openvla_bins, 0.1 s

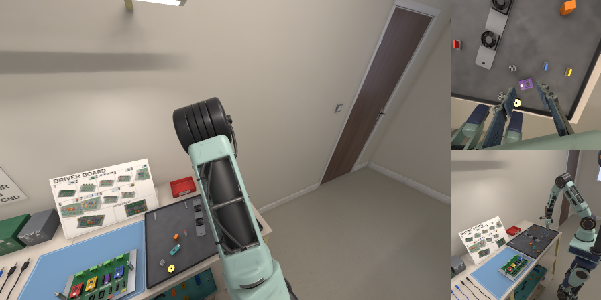R 7 354 738, 0 86 51, 59 -41 70, 52. Base. Camera 742, 0 -86 -51

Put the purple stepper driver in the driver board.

128 131 130 128 129 128 95 128 128 128
